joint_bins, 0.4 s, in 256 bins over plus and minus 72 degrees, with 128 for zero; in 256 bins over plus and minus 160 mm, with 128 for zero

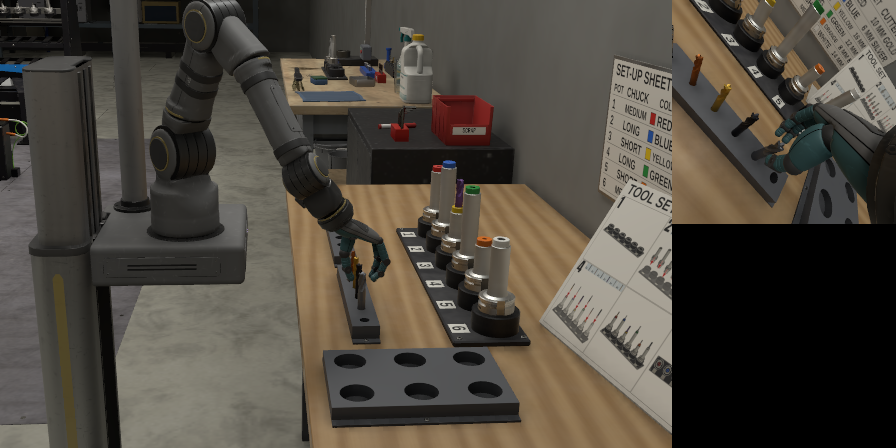R joints 52 17 7 128 69 29 -114, 384 -196 93, 0 0 -100, 99 14 0, 28, tips 13 19 104, 20 60 106, 5 59 105. Torso joints 573. Base. Camera 211 -1543 616, 9 95 -30, 100 -9 2

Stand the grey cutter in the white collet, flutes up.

131 138 131 127 142 124 110 89 128 128 128 128 128 128 128 128 128 128 128 128 128
